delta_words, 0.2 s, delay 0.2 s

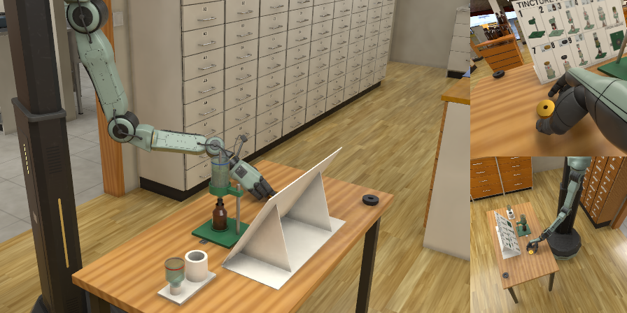R 145 860 1738, 68 70 23, 32 0 -95, 42, tips 19 14 149, 20 98 150, 8 52 89, -13 48 79. Base. Camera 884, 1 38 92, 100 -2 0

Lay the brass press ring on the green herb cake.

R right 4 down 10 away 1 tipaway 0 close 4t500503500i500496500m500500499r500500500 B500500500
